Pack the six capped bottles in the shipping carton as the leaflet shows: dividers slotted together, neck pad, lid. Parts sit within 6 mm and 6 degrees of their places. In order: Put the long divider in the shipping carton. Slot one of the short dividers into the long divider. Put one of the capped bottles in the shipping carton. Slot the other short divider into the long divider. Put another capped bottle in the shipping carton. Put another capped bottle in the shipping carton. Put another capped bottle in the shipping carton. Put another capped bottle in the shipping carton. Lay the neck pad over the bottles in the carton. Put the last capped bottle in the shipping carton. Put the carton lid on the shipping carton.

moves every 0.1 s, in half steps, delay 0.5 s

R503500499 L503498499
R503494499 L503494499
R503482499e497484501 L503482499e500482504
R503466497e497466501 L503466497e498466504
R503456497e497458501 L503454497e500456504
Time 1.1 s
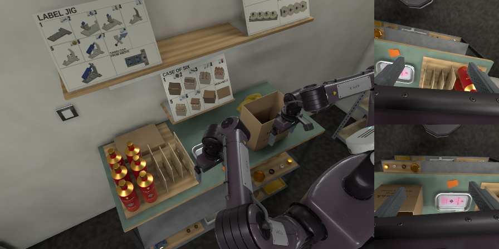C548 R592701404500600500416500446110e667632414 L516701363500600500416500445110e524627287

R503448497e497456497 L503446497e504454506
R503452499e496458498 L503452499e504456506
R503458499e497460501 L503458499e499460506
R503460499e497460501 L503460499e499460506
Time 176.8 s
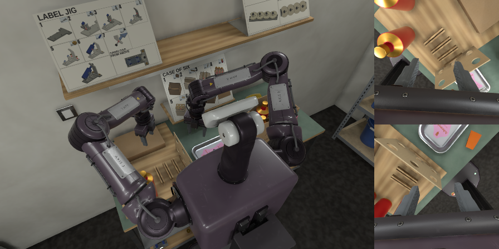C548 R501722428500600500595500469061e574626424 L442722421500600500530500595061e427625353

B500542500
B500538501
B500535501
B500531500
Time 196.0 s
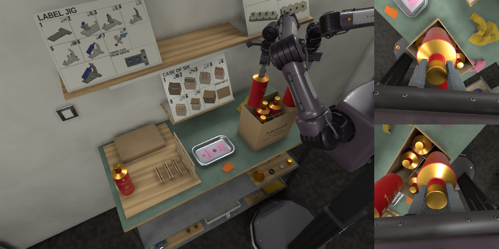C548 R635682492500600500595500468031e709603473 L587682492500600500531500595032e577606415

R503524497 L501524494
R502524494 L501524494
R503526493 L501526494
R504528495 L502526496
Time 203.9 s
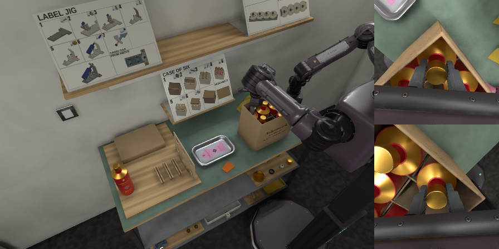C548 R635751492500600500595500468031e697638495 L586751492500600500531500595032e562644431

L502494496
hold
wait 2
R503500497502500501515 L501498498502500501515
hold
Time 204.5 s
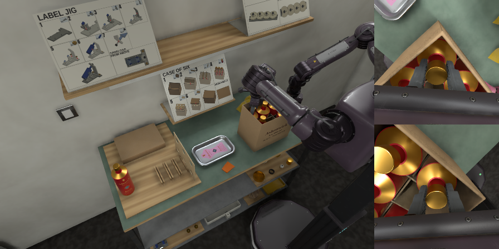C548 R635751492500600500595500468031e696638495 L586751492500600500531500595032e562644431

R501500498
hold
hold
hold
hold
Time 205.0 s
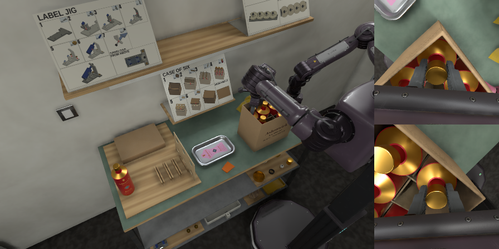C548 R635751492500600500595500468031e697638495 L586751492500600500531500595032e562644431

hold
hold
hold
R500498500 L501498498498500499500
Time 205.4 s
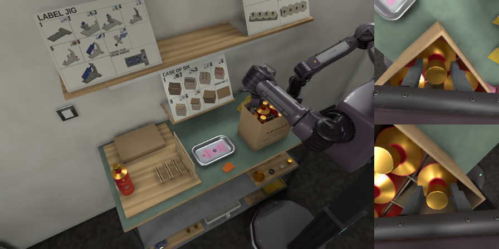C548 R635751492500600500595500468046e696638495 L586751493500600500531500595047e562644431

hold
hold
hold
R501494498 L501496498
R501490498 L501492498
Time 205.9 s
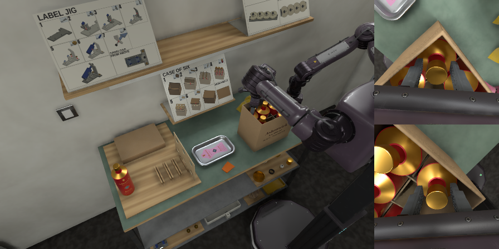C548 R635751492500600500595500468046e696638495 L586751492500600500531500595047e562644431

R503482497 L501484498
R503476497 L502476496
R501470498 L502468496
R501464498 L502462496
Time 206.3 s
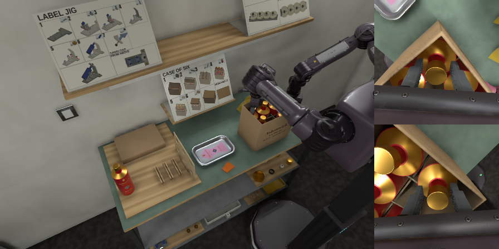C548 R635751492500600500595500468046e696638495 L586751492500600499531500595047e563644431

R501456498500498500500 L500456496
R501454498500496500503 L498456495500500500506
R503458499500494500500 L492458492
R506464501500490500504 L487464490500500500504
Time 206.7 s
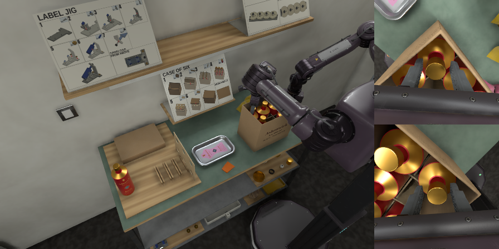C548 R635747493500600500595500468046e698636495 L586747493500600500531500595047e562642430

R507472503500482500500e506480492 L478472486
R508478506500476500500 L473478482500500500506
R510486507500472500500 L466482479
R512490507500468500504 L459486474500500500504
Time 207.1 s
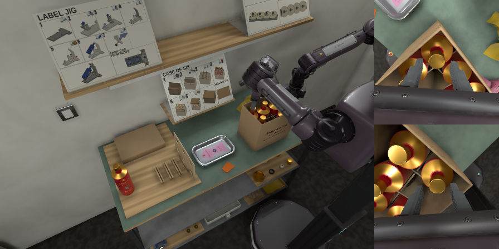C548 R635738493500600501595501470046e701631493 L585738492500600500531500595047e562637428

R512494507500464500500 L455488472e483488473
R512494507500464500500 L453488473
R514494508500464500500 L453488472
R514494508500464500504e509506504 L453488472500500500504
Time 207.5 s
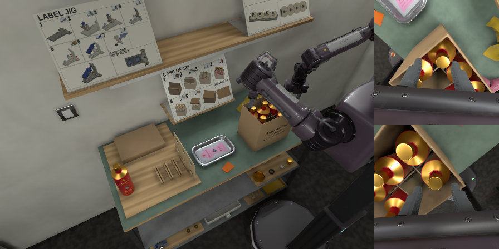C548 R637732494499600500599501485050e703627492 L580732489500600500531500595051e559634423

R514494508500464500500 L455488472e479504474
R514496508500464500500e509506504 L458488471
R514494508500464500500 L458490471
R516494509502464501503e509506504 L457492473
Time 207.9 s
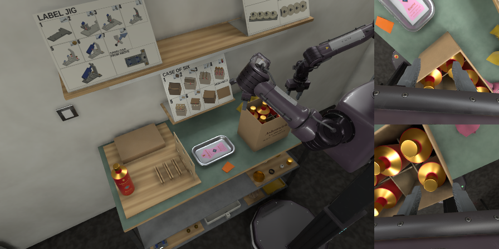C548 R640731497499600500599501516054e706624490 L568729483501600500531500595055e553631414

R514494508502464501500e511512505 L461492475
R514496508500464500500e512518507 L464492476501500503505
R516496509500464500500 L471492481
R516496509500464500504 L478494484
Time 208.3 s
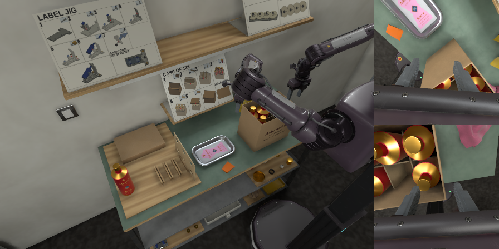C548 R642730499499600500592501540058e709625491 L560727477501600500531500595059e549631408

R516496509500462500500e506502501 L486496487
R516494509500462500500e510514507 L492496492500502500497
R516494509500464500500
R516494509500464500503 L501498498
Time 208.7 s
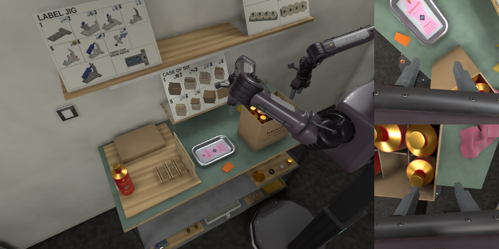C548 R645729501499600500577501564061e712627492 L551725472500600501532499595059e546631402

R514492508502464501500
R514494508502464501500e504504500
R514494508500464500500
R514494508500464500504 L503498499
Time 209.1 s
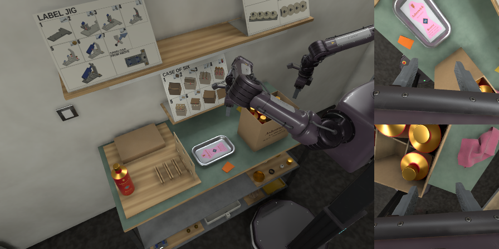C548 R648728504499600500555501583065e716628492 L547725470500600501532500595064e544630399

R514494508500464500500e504502502
R514496508500464500500e508514506
R514496508500464500500
R514494508500464500504
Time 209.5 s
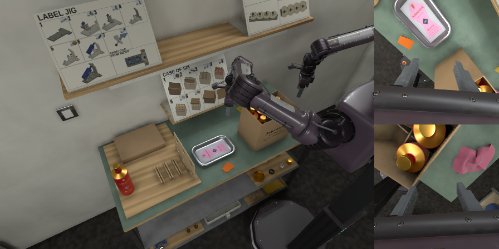C548 R651727506499600500530500595068e718627491 L547725470500600500532500595061e544630399

R514492508502464501500
R514494508502464501500
R515496506500466500500
R512496507500470500500e501506503
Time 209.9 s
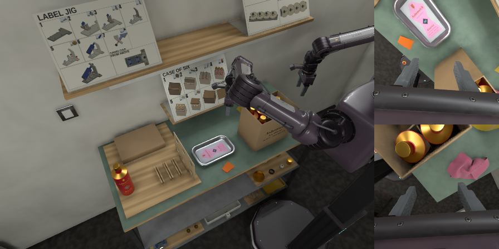C548 R653726509499600500502500600072e721628491 L547725471500600500532500595061e544630399

R508496506501476498500e501516507
R507498503500480500500
R506498501500486500500
R504498500500492500500
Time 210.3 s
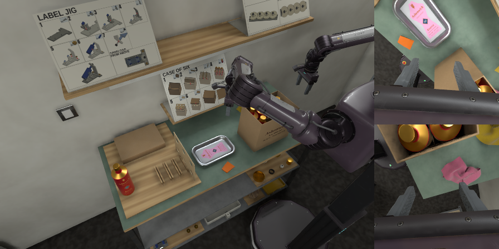C548 R656725511499600500474500597076e723627490 L547725471500600500532500595061e544630399

hold
hold
hold
B500501500
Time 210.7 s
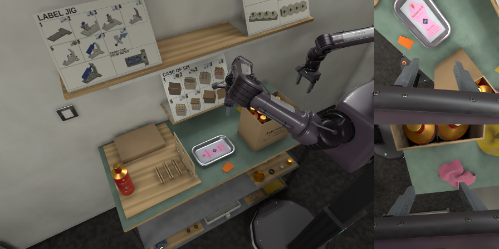C548 R657725513499600500457500590076e725629491 L547725471500600500532500595061e544630399

B500505500
B500511500
B500517500
B500522500
B500527500
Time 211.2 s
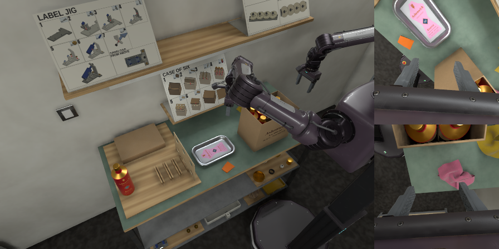C548 R657724513499600500455500589076e725629491 L547725471500600500532500595061e544630399

B500532500
B500537500
B501541500
B501545500
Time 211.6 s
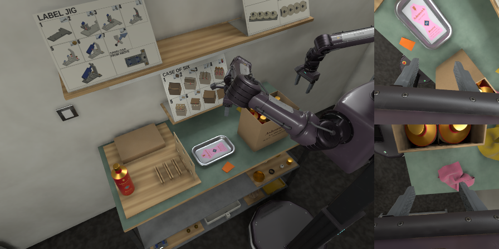C548 R655725511499600499455500589076e721629489 L544725469499600500532500595061e541630397

B500549500
B500552500
B501555500
B501558500
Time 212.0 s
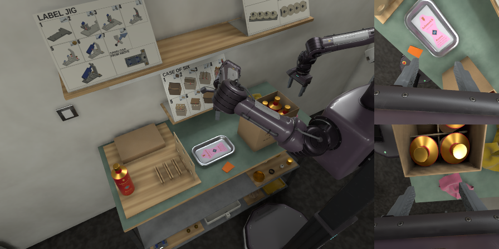C548 R641725504499600500455500589076e708629482 L531725463500600500532500595061e528630391

R499498497 B500560500
B500561500
B501562500
B501562500
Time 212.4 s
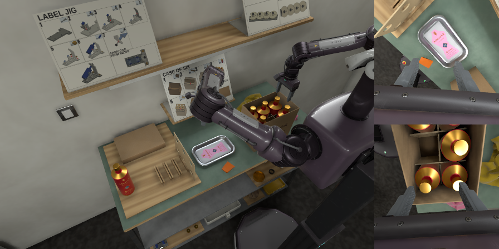C548 R619725494499600500455500589076e684629470 L509725452500600500532500595061e503630378

B500563500
B500563500
B501562500
B501560500
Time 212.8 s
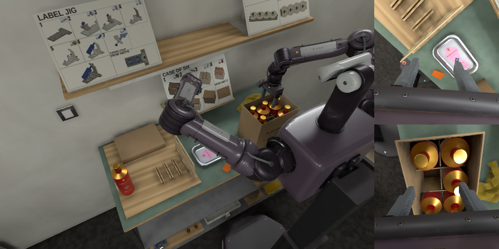C548 R595724481499600500455500589076e659629458 L485725440500600500532500595061e479630366

B500558500
B500556500
B500552500
B500549500
